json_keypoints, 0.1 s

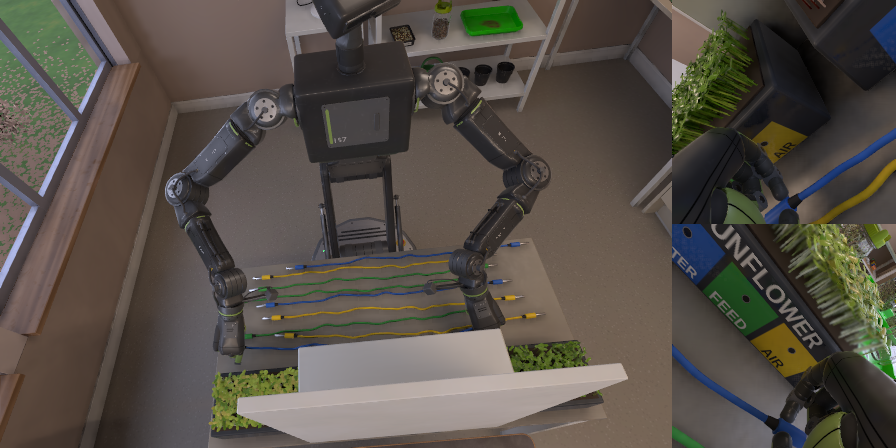R 529 -386 30, -1 -24 -97, 100 0 -1, 2, tips 17 34 106, 18 57 108, 6 46 62, -10 43 56, -22 42 51. L 538 263 27, -4 23 -97, -99 -14 1, 2, tips 19 -33 108, 19 -56 108, 6 -43 70, -9 -40 62, -21 -39 56. Base. Camera 830 -43 1035, -56 -4 -83, 7 99 -10
{"right": {"points": [529.9, -357.2, 146.0, 518.0, -386.1, 29.7, 540.0, -386.2, 29.5], "thumb": [17.4, 34.4, 106.2], "index": [18.5, 57.2, 108.1], "middle": [6.2, 45.6, 62.0], "ring": [-10.3, 43.0, 55.9], "little": [-22.3, 42.3, 50.9]}, "left": {"points": [543.8, 234.6, 143.4, 527.5, 261.0, 27.0, 549.3, 264.2, 26.7], "thumb": [18.8, -32.9, 107.6], "index": [18.6, -56.4, 108.3], "middle": [6.4, -43.4, 69.8], "ring": [-9.5, -40.4, 61.8], "little": [-20.5, -39.1, 55.5]}, "base": [0.0, 0.0, 0.000]}

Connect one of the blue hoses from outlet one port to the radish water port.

{"right": {"points": [530.1, -357.3, 145.8, 519.2, -386.3, 29.4, 539.2, -386.3, 29.3], "thumb": [17.7, 45.4, 100.5], "index": [20.6, 45.9, 100.3], "middle": [6.2, 45.7, 62.0], "ring": [-10.4, 43.0, 54.9], "little": [-21.9, 42.3, 51.0]}, "left": {"points": [544.4, 234.2, 145.2, 529.2, 261.2, 28.8, 549.0, 264.0, 28.6], "thumb": [20.8, -57.8, 89.6], "index": [24.3, -33.5, 90.2], "middle": [6.4, -43.4, 66.8], "ring": [-9.5, -40.4, 58.8], "little": [-20.5, -39.1, 53.6]}, "base": [0.1, 0.0, 0.000]}
